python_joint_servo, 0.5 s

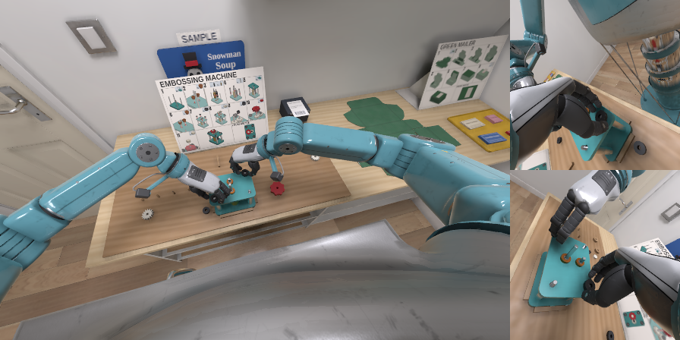R joints 53 40 -71 116 49 -57 13, 410 -58 141, 3 3 -100, 53 85 4, 28, tips 16 25 124, 24 68 125, 6 68 125. L joints 53 35 -66 106 88 -71 -53, 343 55 141, -2 -4 -100, 38 92 -5, 29, tips 15 -24 124, 24 -68 125, 6 -68 125. Torso joints 382. Base. Camera 111 -17 624, 52 -13 -85, -24 -97 0
right.servo_j([0.920, 0.691, -1.233, 2.018, 0.859, -0.987, 0.231])
right.gripper.move(0.028)
right.move_thumb(0.016, 0.025, 0.124)
right.move_index(0.024, 0.068, 0.125)
right.move_middle(0.006, 0.068, 0.125)
left.servo_j([0.920, 0.604, -1.155, 1.855, 1.543, -1.243, -0.926])
left.gripper.move(0.029)
left.move_thumb(0.015, -0.024, 0.124)
left.move_index(0.024, -0.068, 0.125)
left.move_middle(0.006, -0.068, 0.125)
torso.move(0.382)
base.move(0.000, 0.000, 0.000)

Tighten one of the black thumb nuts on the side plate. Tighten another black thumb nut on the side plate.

right.servo_j([1.126, 0.521, -1.299, 1.522, 1.757, -1.227, -1.169])
right.gripper.move(0.031)
right.move_thumb(0.015, 0.023, 0.124)
right.move_index(0.024, 0.070, 0.125)
right.move_middle(0.006, 0.069, 0.125)
left.servo_j([0.632, 0.687, -1.056, 2.266, 0.642, -1.175, 0.309])
left.gripper.move(0.032)
left.move_thumb(0.016, -0.023, 0.124)
left.move_index(0.024, -0.070, 0.125)
left.move_middle(0.006, -0.070, 0.125)
